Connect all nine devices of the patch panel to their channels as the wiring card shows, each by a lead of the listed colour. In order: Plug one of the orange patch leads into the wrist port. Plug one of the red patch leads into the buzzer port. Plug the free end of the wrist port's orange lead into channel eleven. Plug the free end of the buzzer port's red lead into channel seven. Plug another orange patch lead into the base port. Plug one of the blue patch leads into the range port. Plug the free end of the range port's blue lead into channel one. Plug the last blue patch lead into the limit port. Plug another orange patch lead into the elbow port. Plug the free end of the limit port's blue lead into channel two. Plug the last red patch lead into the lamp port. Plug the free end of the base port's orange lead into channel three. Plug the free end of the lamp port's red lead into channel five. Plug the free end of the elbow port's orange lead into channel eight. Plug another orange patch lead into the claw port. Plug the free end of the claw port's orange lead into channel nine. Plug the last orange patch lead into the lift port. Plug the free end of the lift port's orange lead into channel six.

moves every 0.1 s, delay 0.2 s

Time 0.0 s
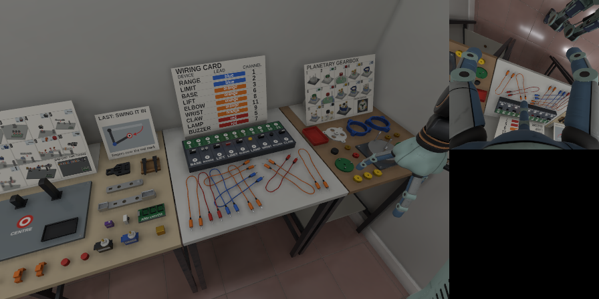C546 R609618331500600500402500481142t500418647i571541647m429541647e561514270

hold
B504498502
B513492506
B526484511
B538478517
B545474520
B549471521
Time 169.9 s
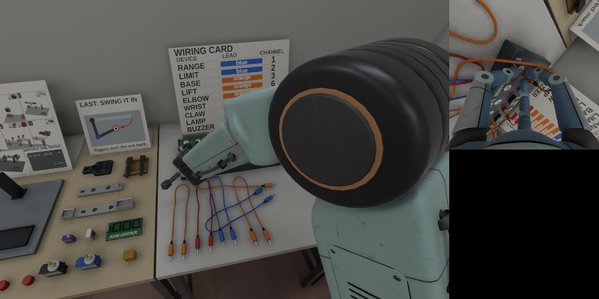C546 R471637367479574564480433571013t500482646i510505645m489508646e524526282

R501501499492500497500
R501500501490500496500
R500500501489500496500
R499500500490500497500t500498501
R499501498494500499500
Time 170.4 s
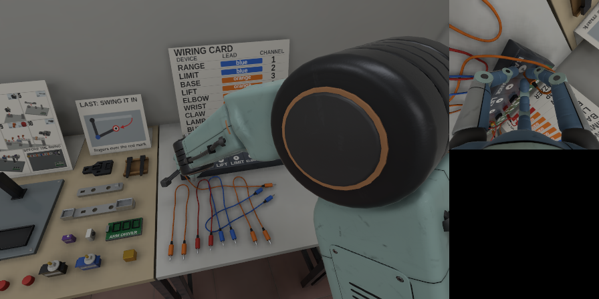C546 R472637366482580557478441577014t500480646i511505645m489508645e525526282

R501501498t500499500
R501501499499500500500t500498501
R500502500
R500502501
R499502502t500497501
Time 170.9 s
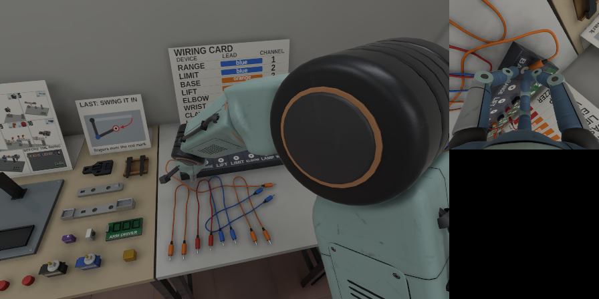C546 R472637365483585550477447582008t500481646i506504643m493507644e525526283

hold
hold
hold
hold
hold
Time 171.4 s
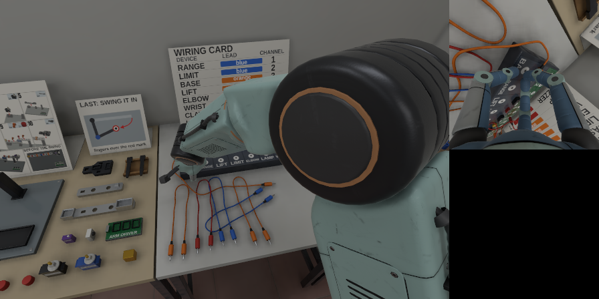C546 R472637365484585550477447582008t500481645i505504643m493507644e524526283

R500498501i513507504m489504503
R500494500
R501490499
R502487497
R503484496
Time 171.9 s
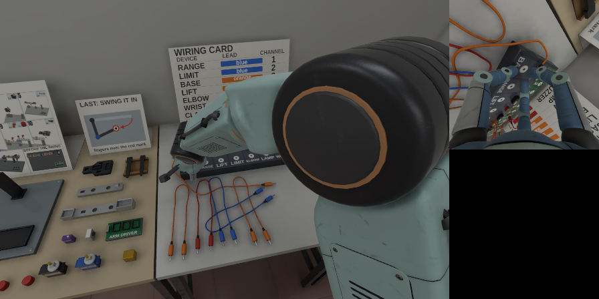C546 R472635365484585550477447582022t500479647i515509646m485509646e525526282

R503483495t500501500
R503485495
R503487495
R502494497
hold
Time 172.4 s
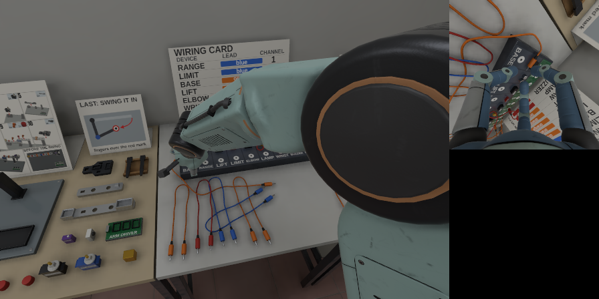C546 R473627363483585550477447582026t500479647i518511646m482511647e529522278

hold
R500500500
hold
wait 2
R498500501500495494500t500503499i497498499m503498499
R495500502501489487500t500506498i493496497m508495497
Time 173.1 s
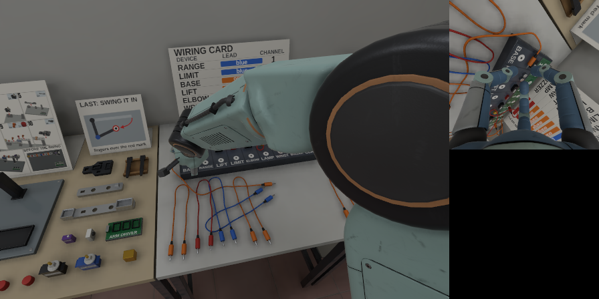C546 R474626363483585550477447582026t500479647i518511646m482511647e529521276

R492500502501485483500t500502499i497498499m503498499
R492500502501483481500t500505498i494497497m506496497
R492500503501483480500t500497501i503501502m496502501
R492500503500482479500
R492501502499483480500m496503502
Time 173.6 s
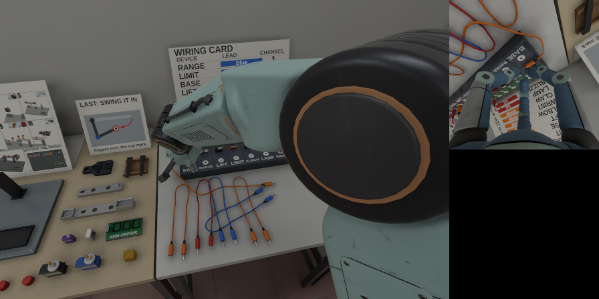C546 R471626363495587549444457571014t500484645i513508644m488507645e525524279

R492501503499483479500t500499501i502501501
R491500503498483479500
R491500503497484479500
R491501502496484479500
R491501503496484479500
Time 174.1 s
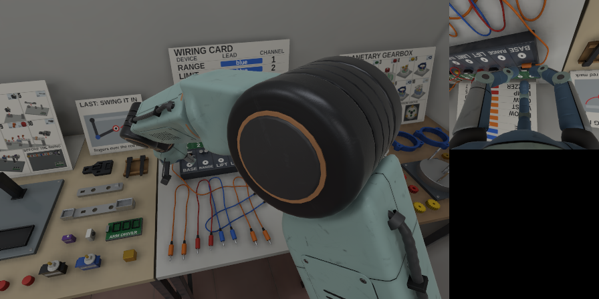C546 R467626365514587547413488548022t500481647i516509647m484510646e516530283

R491501503495484479500
R491501503494485479500
R490501503493486478500
R490501503493486478500
R490501503492486479500
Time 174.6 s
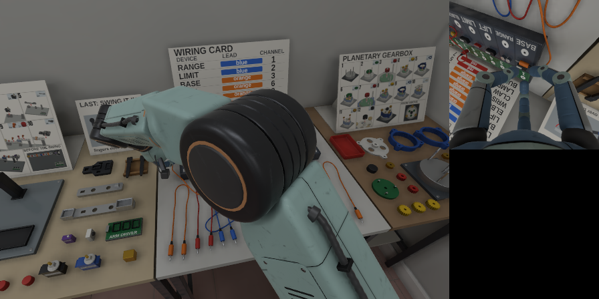C546 R462627367535582546406530518022t500481647i516509647m484510646e505539287

R490501503491487479500
R489502504489488478500
R488503504488490479500
R488505505488491481500
R490507505489492484500
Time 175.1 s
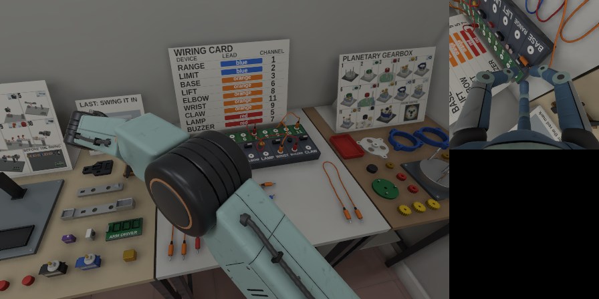C546 R457627368555572542425565486022t500481647i516509647m484510646e492556291

R495512504492495490500
R499514504496498494500
R501509503498499497500
hold
hold
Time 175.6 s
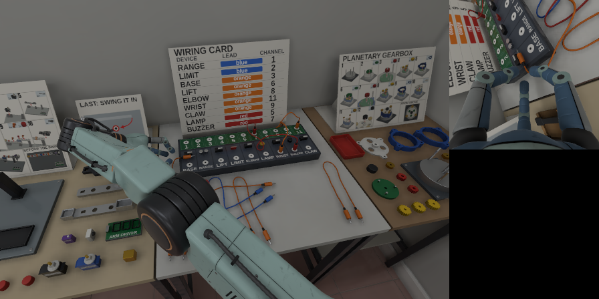C546 R454632370566566536443575468022t500481647i516509647m484510646e481581294

hold
hold
R509501506501500499500
R518502512502499498500
R522503514502498497500
R520503512502498497500
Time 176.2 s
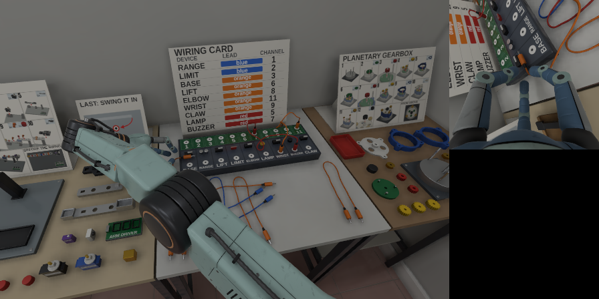C546 R457632372567564537444576469022t500481647i516509647m484510646e482581294

R515507508
R508510503
R503509501
R501507500
R501504499
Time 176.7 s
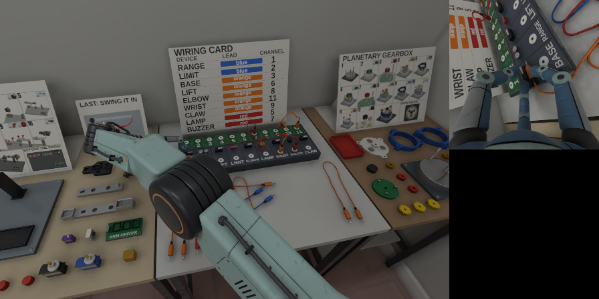C546 R465636376568561540447579469022t500481647i516509647m484510646e487574297

R501502497
R501501495
R502501494
R502500494m500499500
R502500493
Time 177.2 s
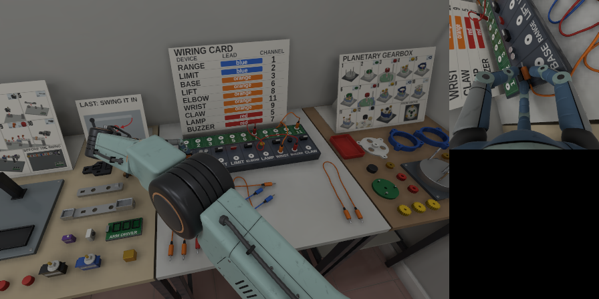C546 R466638375568562540447579469022t500481647i516509647m483510647e487573296

R502500493
R502500494
R502500495
R502500495m501500500
hold
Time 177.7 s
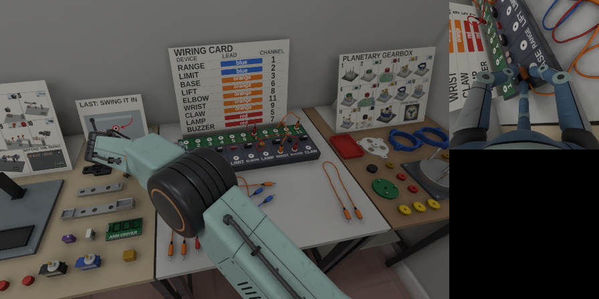C546 R467638371568562540447579469022t500481647i516509647m483509647e488569295

hold
hold
hold
hold
R500500502500502500500
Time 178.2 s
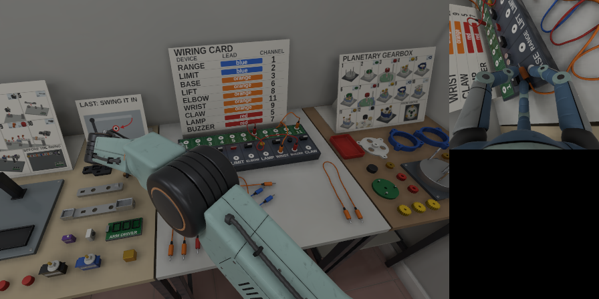C546 R467638370568562540447579469022t500481647i516509647m483509647e488567295

R500499505500505500500
R502500505500506500500
R504501503500505500500
R504501502
R502502501
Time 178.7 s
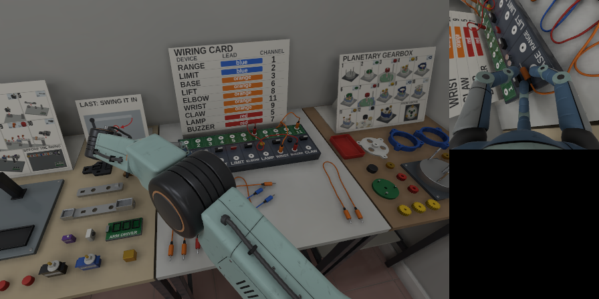C546 R468638372570562535445579473022t500481647i516509647m484509647e488571296

hold
hold
R500501500i500501500
hold
Rm500501500
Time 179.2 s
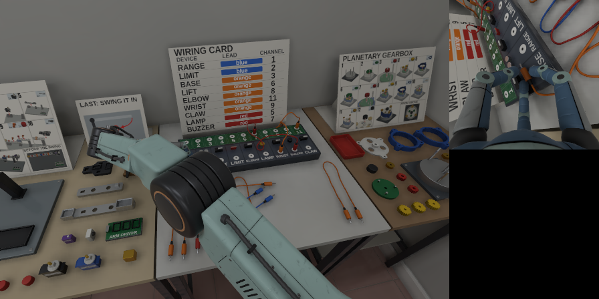C546 R468638372571562534444579473022t500481647i516509646m484509647e488573297

hold
Ri491496500m509496500
Ri485492493m516492493
hold
Ri489496493m511495493
Ri490500496m509499495
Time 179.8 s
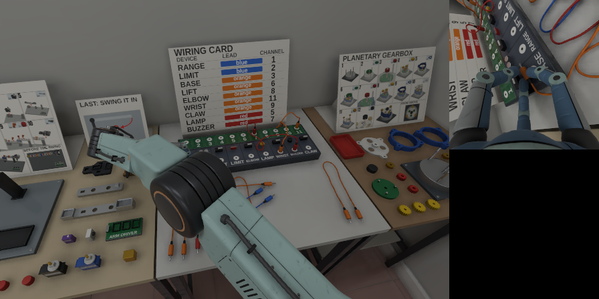C546 R468638372571562534444579473014t500481647i512504646m488505646e488573297

Ri490502496m509501496
hold
Ri491500496
Rm510499496
hold
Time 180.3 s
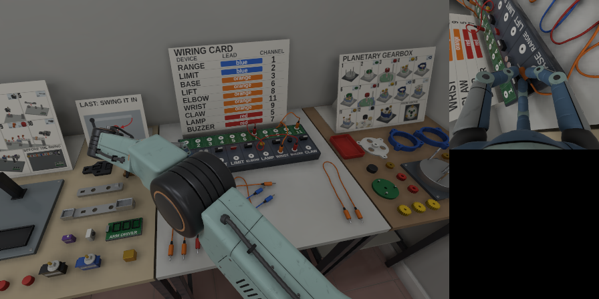C546 R469638372571562534444579473013t500481647i512504645m488504645e488573297

hold
R500495500501500501500
R500489500502501501500
R501486499506502504500
R501486498511502507500
R502489497515504511500
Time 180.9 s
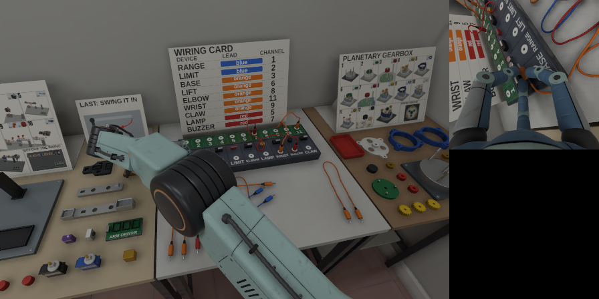C546 R468636372570562535444579475013t500481647i512504645m488504645e488571297

R502493496518506515500
R503496496518506518500
R503496497518506520500
R502495497516507520500
R502496497514508521500
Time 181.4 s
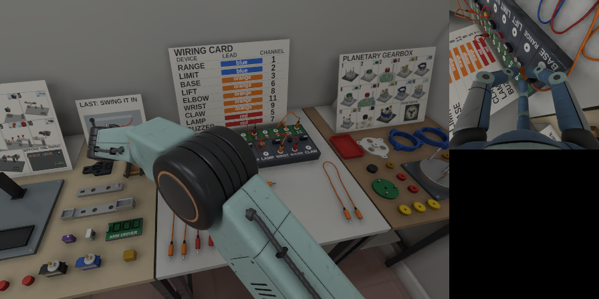C546 R469631371559565548426567502013t500481647i512504645m488505645e495554292

R502496497513509522500
R503496497512509523500
R503496497510509523500
R503496498509510524500
R503496498508511524500
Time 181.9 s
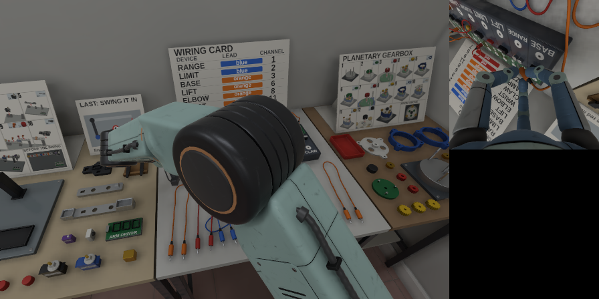C546 R470629370540569560409528529013t500481647i512504645m488505645e504540287

R503496498507511524500
R502496497505511524500
R502497498504511524500
R503497498503512524500
R503497498502512524500
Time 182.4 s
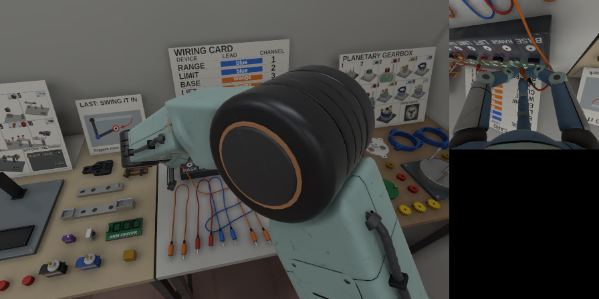C546 R470627368520574564414482548013t500481647i512504645m488505645e513531282

R502496498501512524500
R503496498500512524500
R503497498499513524500
R502499498498512522500
R501503498498510518500
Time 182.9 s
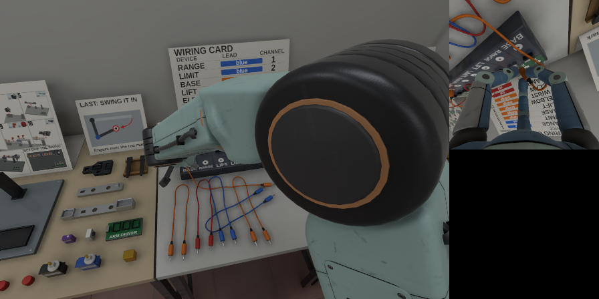C546 R471625367501576565445446564013t500481647i512504645m488505645e522525279

R501509499499507513500
R501513500500504508500
R501514500
R500509500
R500503500
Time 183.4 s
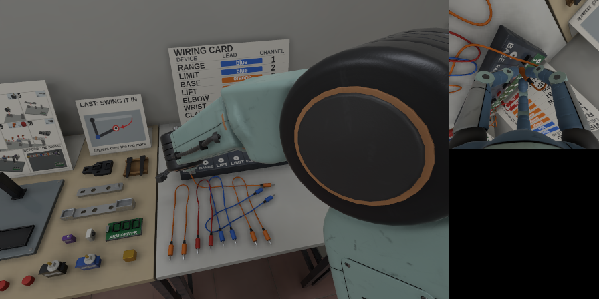C546 R472628367489576564475435572013t500481647i512504645m488505645e525524279

hold
hold
hold
hold
hold
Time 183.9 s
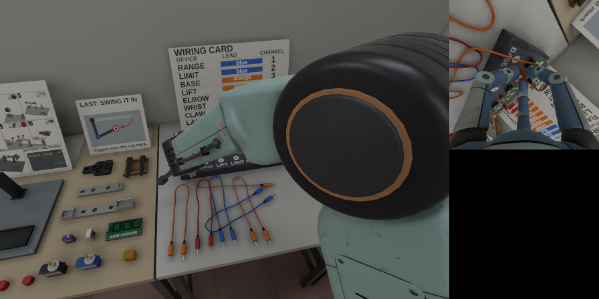C546 R472631367488576564475435572013t500481647i512504645m488505645e524524280

hold
R499503501500500502500
R498505501500500504500
R498505501
R499504501
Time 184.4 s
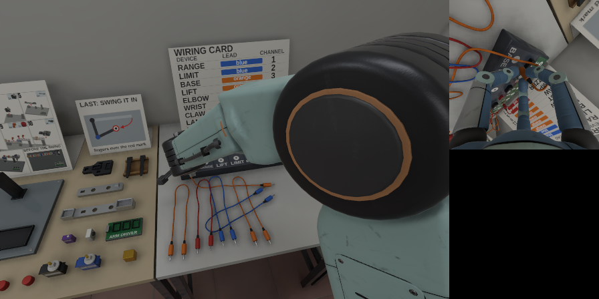C546 R472631367488576564476435572013t500481647i512504645m488505645e524525280

R500503501
R500503500
R500504500
R500504500
hold
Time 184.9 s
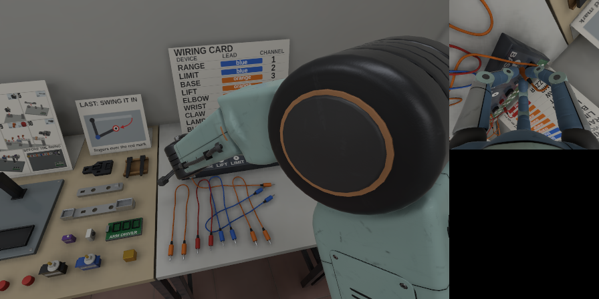C546 R471634367486575564477434572013t500481647i512504645m488505645e524525281

hold
hold
hold
hold
hold
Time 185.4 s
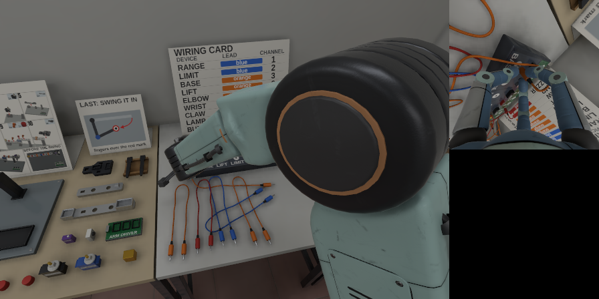C546 R471634367486575564477434572013t500481647i512504645m489505645e523526281

hold
hold
R500503500499500501500
R500505501498500501500
R500506501
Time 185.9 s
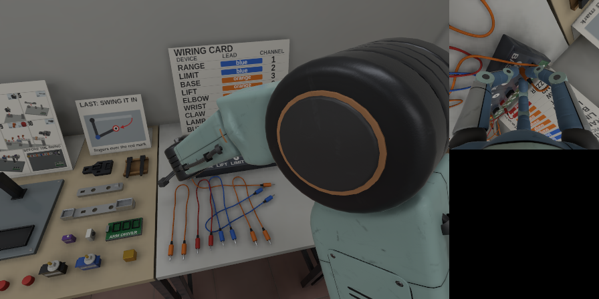C546 R471635367486575564478434572013t500481647i512504645m489505645e523526281

R500506500
R500504500
hold
R500502500
hold
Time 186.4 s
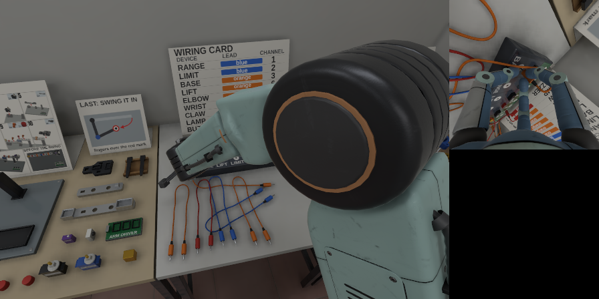C546 R471636367485576563478435573012t500481647i511505645m490505645e523526282

hold
hold
R502496500500500499500
R504491498500499497500
R511487493500498492500
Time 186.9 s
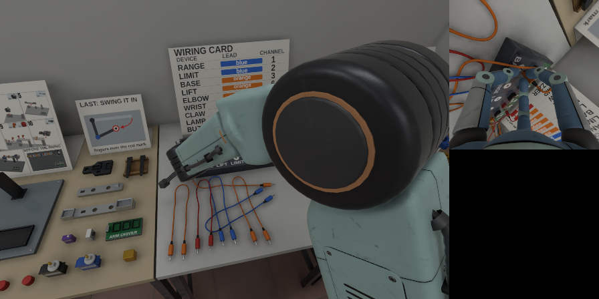C546 R471636367485576563478435573012t500481647i511505645m490505645e523527282

R518487489500497486500
R525489485499495480500
R530493482497494476500
R532495481495494475500
R532497481493494474500
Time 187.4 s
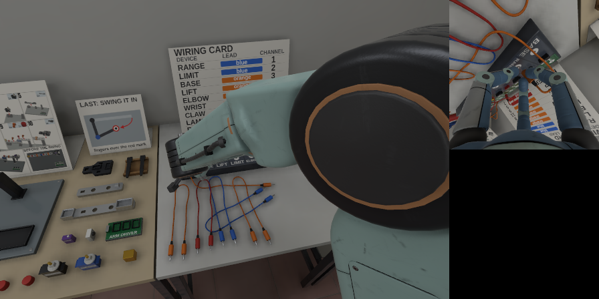C546 R481630361500578562458444571012t500481647i511505645m490504645e526522277

R531499482490494475500
R531501483488494476500
R530502483485495477500
R529503484483496478500
R529505485481496480500
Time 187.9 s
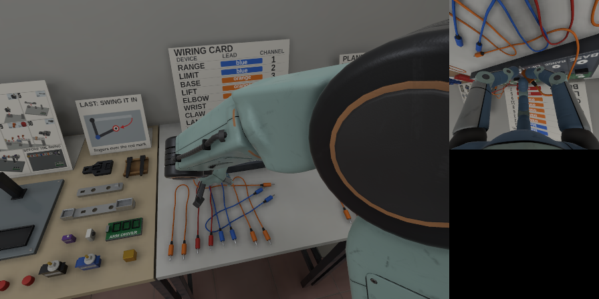C546 R499629351530581550431482570012t500481647i511505645m490504645e528520274

R528507485479497482500
R527508486478498484500
R526509487477498485500
R525509487476499488500
R525511487474500490500
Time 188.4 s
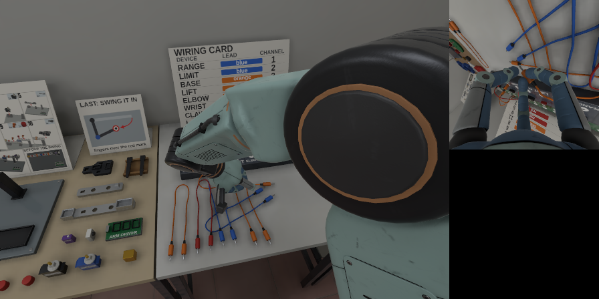C546 R515633342554581522428532562012t500481647i511505645m490504645e526523279

R524512488474501492500
R523512489475502494500
R522513490478502496500
R521514491481502497500
R518513492488501498500
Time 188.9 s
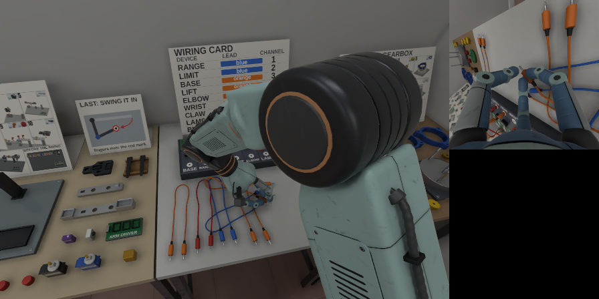C546 R529639333566573483436566538012t500481647i511505645m490504645e524531290

R516512493494501499500
R513510494
R511509495499500500500
R508507497
R505505498
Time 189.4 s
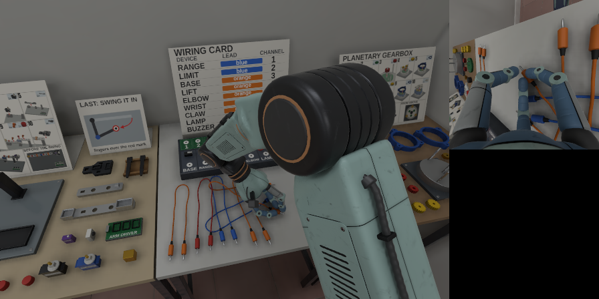C546 R538645329567568471438573528012t500481647i511505645m490504645e525537296

hold
R500501500
hold
hold
hold
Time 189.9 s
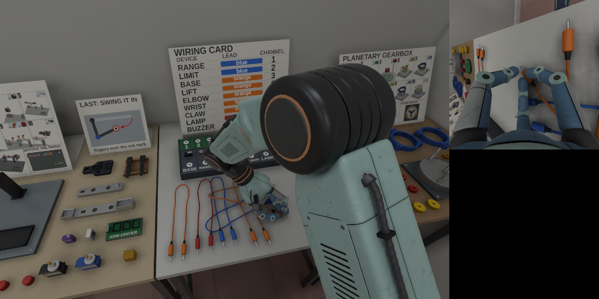C546 R540647328567568471438573527012t500481647i511504645m490503644e525537297

hold
Ri494499497m506500497
Ri498500499m502500499
Rt500499500i501501500m499501500
Rt500496500i503502500m497502500
Rt500498500i503502500
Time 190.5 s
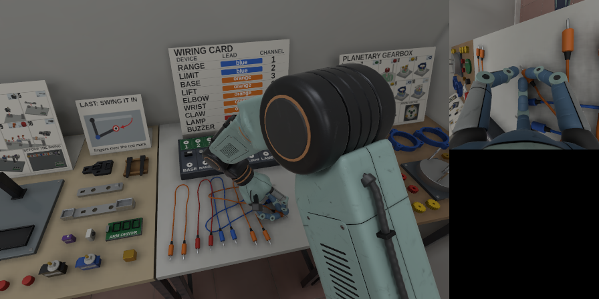C546 R540647328567568471438573527012t500481647i511504645m490503644e525537297

hold
hold
Rm499501500
hold
hold
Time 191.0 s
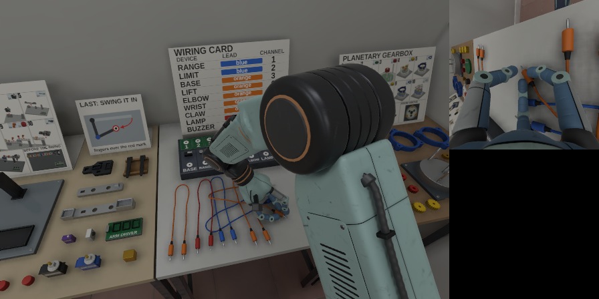C546 R540647328567568471438573527017t500479647i514506644m487504644e525537297

R500499500
R500495500m499501501
R498492501
R493490503499500498500i501502501m497502501
R488491505499500497500i502503501m497503501
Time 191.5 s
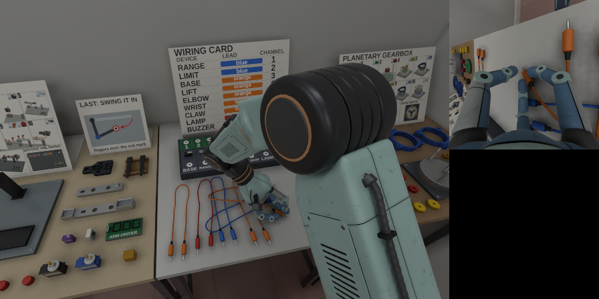C546 R540646328567568471438573527018t500479647i514506645m486505644e525537296

R482495508498500496500i503503502m497504501
R478497509498500495500i503503501
R479499509498500495500i502502501m498502501
R482500508498500496500m499502501
R490500504
